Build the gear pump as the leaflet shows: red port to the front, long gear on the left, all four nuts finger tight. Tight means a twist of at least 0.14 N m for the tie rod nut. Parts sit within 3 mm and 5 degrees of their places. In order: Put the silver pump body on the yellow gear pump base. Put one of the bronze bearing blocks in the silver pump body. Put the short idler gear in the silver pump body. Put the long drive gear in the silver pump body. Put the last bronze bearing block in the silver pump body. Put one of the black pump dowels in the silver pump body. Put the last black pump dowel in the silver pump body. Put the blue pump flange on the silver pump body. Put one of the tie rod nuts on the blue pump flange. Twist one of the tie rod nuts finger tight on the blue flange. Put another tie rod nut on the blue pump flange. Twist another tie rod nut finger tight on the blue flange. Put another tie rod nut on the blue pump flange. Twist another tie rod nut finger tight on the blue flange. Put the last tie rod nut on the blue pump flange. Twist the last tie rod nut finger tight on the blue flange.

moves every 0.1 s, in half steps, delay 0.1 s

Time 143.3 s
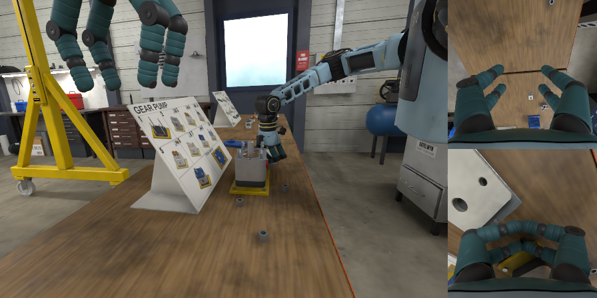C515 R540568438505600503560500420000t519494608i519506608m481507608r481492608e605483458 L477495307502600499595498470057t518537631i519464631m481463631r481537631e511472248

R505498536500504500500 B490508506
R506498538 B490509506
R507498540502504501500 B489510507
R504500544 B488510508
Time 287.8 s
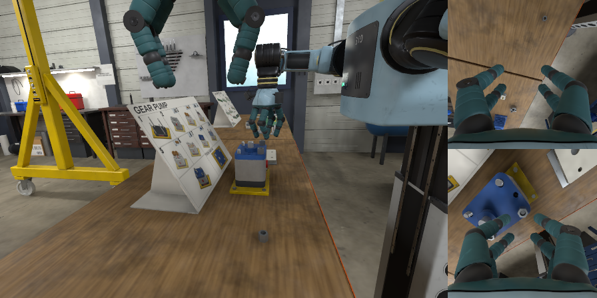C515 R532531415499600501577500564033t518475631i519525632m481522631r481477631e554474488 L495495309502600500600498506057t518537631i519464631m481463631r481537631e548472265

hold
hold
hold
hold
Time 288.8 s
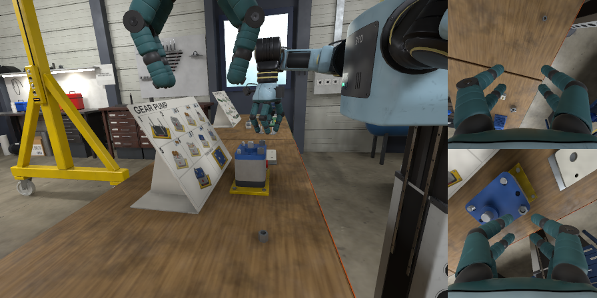C515 R532529416499600501569500572024t518480630i519520630m481519630r481480630e554473488 L495495309502600500600498506057t518537631i519464631m481463631r481537631e548472265

R510522507500446500500t500497501i500504501m500504501r500496501
R509528504500466500500m500504501
R505536504
R503540502
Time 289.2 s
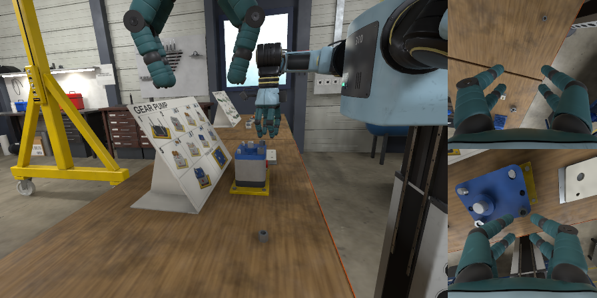C515 R533533416499600501546500589026t518478631i519521631m481521630r481479630e555476489 L495495309502600500600498506057t518537631i519464631m481463631r481537631e548472265

R502538504
R503532502
R503520502
hold
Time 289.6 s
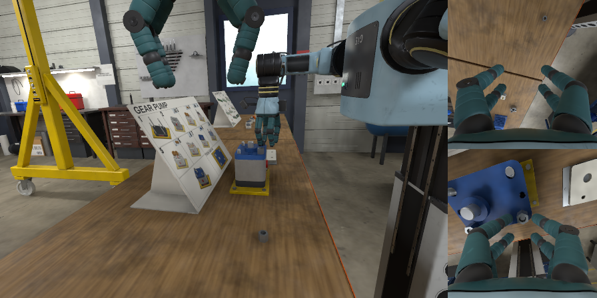C515 R533539416499600501545499589028t518478631i519522631m481522631r481477631e555479490 L495495309502600500600498506057t518537631i519464631m481463631r481537631e548472265

hold
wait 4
R503502502t500505500i500496500m500495500r500504500
R502504504
Ri500496500
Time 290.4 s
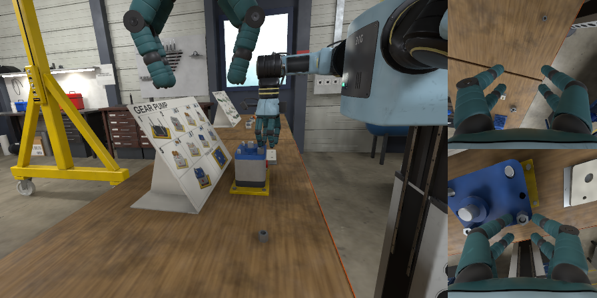C515 R533540416499600501545500589028t518478631i519522631m481522631r481478631e555480490 L495495309502600500600498506057t518537631i519464631m481463631r481537631e548472265

Rt500505500i500496500m500495500r500504500
Rt500505500i500496500m500496500r500504500
Rt500505500i500496500m500496500
Rt500505500i500496500m500495500r500504500
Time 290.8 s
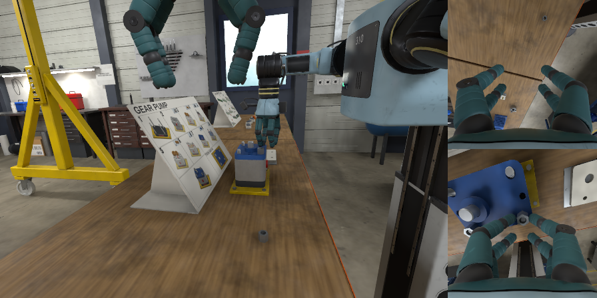C515 R533540416498600501545500589018t518483631i519517631m481516631r481483631e555480490 L495495309502600500600498507057t518537631i519464631m481463631r481537631e548472265

Rt500505500i500501500r500504500
Rt501500500i500501500m500496500
Rm500495501r500504501
Rt500499500r500504501
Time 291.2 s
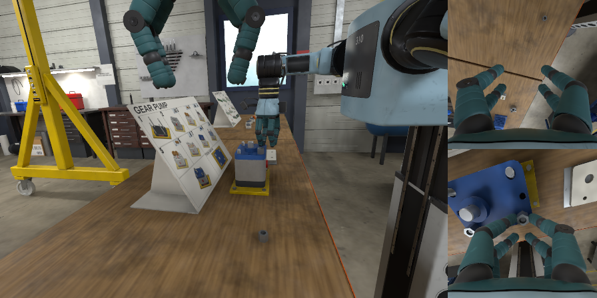C515 R533540416498600501545500589015t518486631i519517631m481511631r481487631e555480490 L495495309502600500600498506057t518537631i519464631m481463631r481537631e548472265

Rm500495500r500504500
Rm500495500r500505500
Rr500506500
R502502501500512497500t500501500i500499500m500498500r500501500
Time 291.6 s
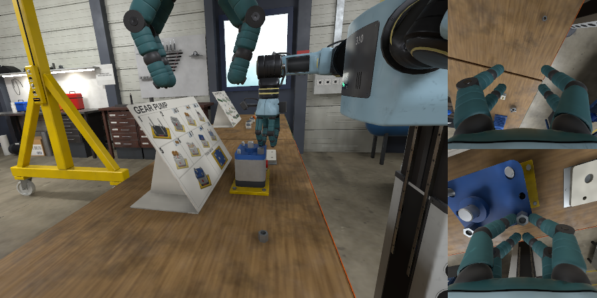C515 R533540417498600501545500589016t518485631i519517631m481506631r481491631e555480490 L495495309502600500600498506057t518537631i519464631m481463631r481537631e548472265

R502502501500522497500t500509496i500485494m500486492r500513493e496494495
R500502500500532500500t500518492i500473487m500474483r500525484
R500502500500536500500t500524487i500466479m500467474r500532476
R500502500500536500500i500468481m500468476r500531477
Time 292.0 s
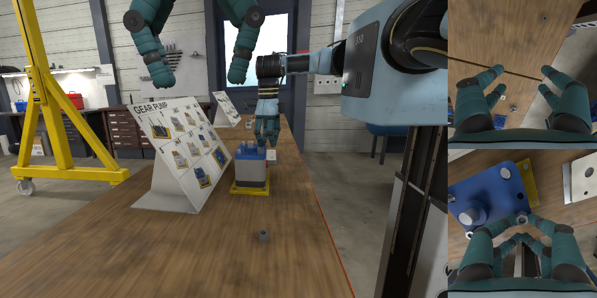C515 R533540416499600501553500585012t518486630i519514630m481504631r481493631e555479490 L495495309502600500600498506057t518537631i519464631m481463631r481537631e548472265

R498502499500536500500t501523488
R500500500500536500500t501522489
R500500500500536500500
R500500500500528500500
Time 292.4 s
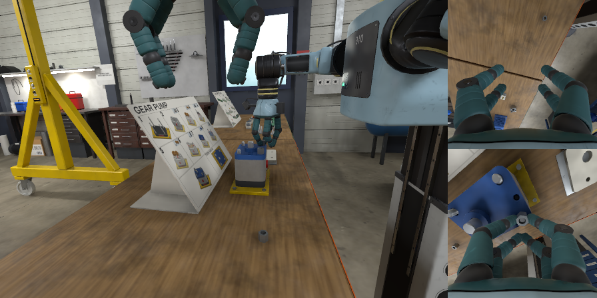C515 R533540416499600501569500573011t517486630i519514630m481504630r481494630e554479489 L495495309502600500600498507057t518537631i519464631m481463631r481537631e548472265

hold
hold
hold
hold
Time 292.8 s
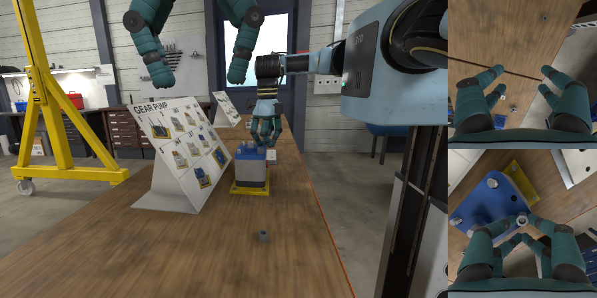C515 R532540416499600501576500565011t517486630i519514630m481504630r481494630e554479489 L495495309502600500600498506057t518537631i519464631m481463631r481537631e548472265

Rt501512495i500483492m500483490r500517491
R505498504t500499500i500499500m500501500r500501500
Rt500498500i500502500m500502500r500498500
R503496502t500496500i500504500m500504500r500496500
R503490502t501491500i500511500m500514500r500485500
R502478501t501489500i500511500m500516500
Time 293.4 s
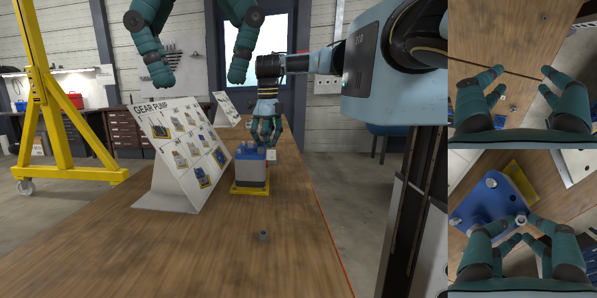C515 R533540416499600501577500564017t516483630i519516630m481507631r481492631e554479489 L495495309502600500600498506057t518537631i519464631m481463631r481537631e548472265

R502456501t502491500i500506500m500514500r500488500
R501440498t501499500i500501500
R501442498t501503500m500504500r500497500
R503456500
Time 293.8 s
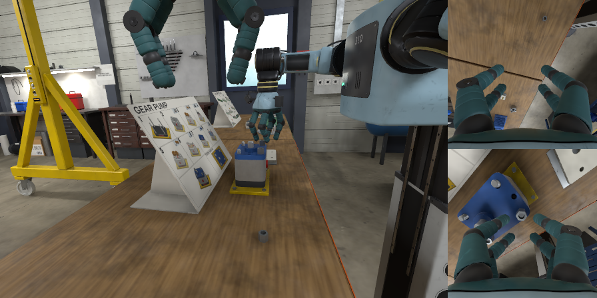C515 R532534416499600501577500564035t518473630i519525631m481521631r481478631e554476489 L495495309502600500600498506057t518537631i519464631m481463631r481537631e548472265

R503474500
hold
hold
hold
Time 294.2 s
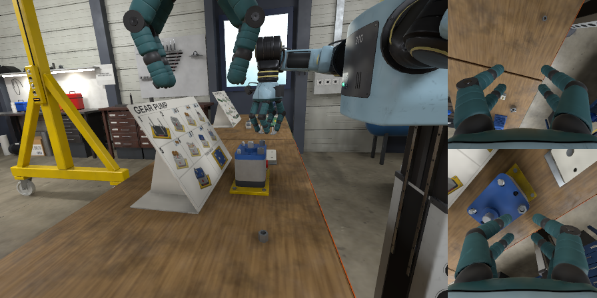C515 R532528415499600501577500564031t518476630i519524630m481523631r481477631e554474488 L495495309502600500600498506057t518537631i519464631m481463631r481537631e548472265

R503500502
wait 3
R502492501
R502484501
R503480502
R503482502
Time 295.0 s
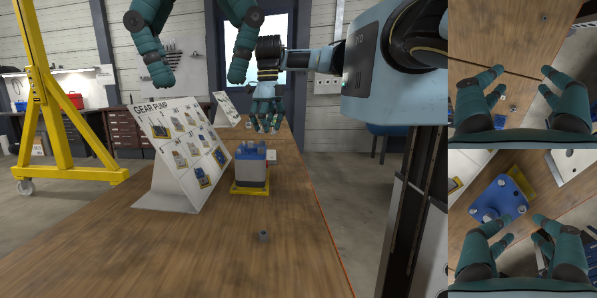C515 R532527415499600501577500564031t518476630i519524630m481523631r481477631e554473488 L495495309502600500600498506057t518537631i519464631m481463631r481537631e548472265

hold
hold
R503498502
hold
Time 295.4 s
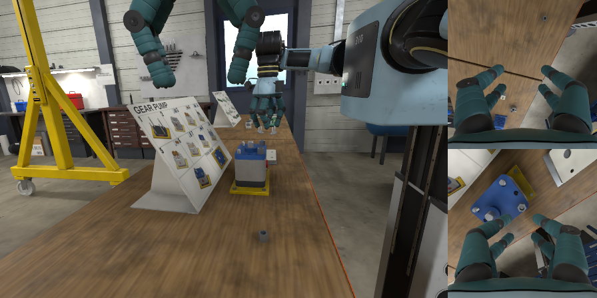C515 R532525416499600501577500564031t518476630i519524630m481523631r481477631e554473489 L495495309502600500600498506057t518537631i519464631m481463631r481537631e548472265

hold
B500504500
B500514500
B500528501
B499540502
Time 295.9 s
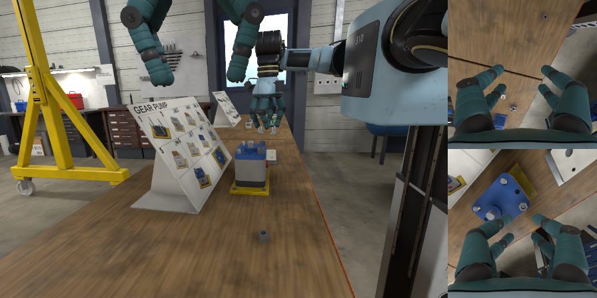C515 R532525414499600501577500564031t518476630i519524630m481523631r481477631e554473486 L495494307502600499600498507057t518537631i519464631m481463631r481537631e548472263

B499548502
B499551502
B499547501
B499537501
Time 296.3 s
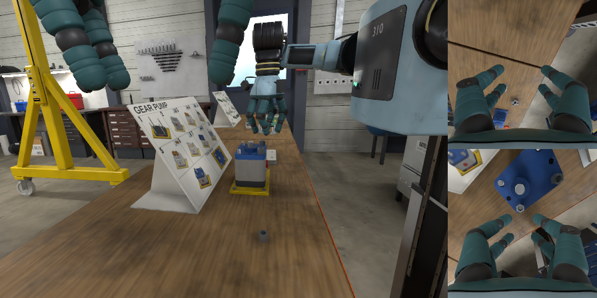C515 R528525391499600502577500564031t518476630i519524630m481523631r481477631e550473468 L491495284502600500600498507057t518537631i519464631m481463631r481537631e545472244

B500523501
hold
hold
hold
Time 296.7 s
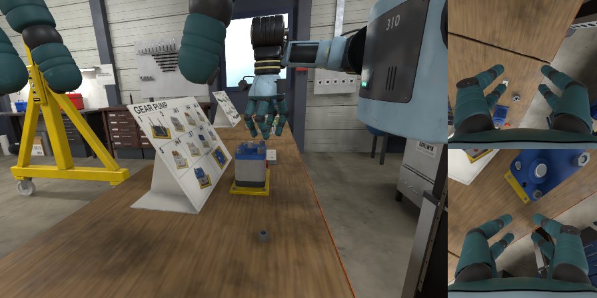C515 R526525384499600502577500564031t518476630i519524630m481523631r481477631e548473458 L489495277502600500600498507057t518537631i519464631m481463631r481537631e542472234

hold
hold
hold
hold
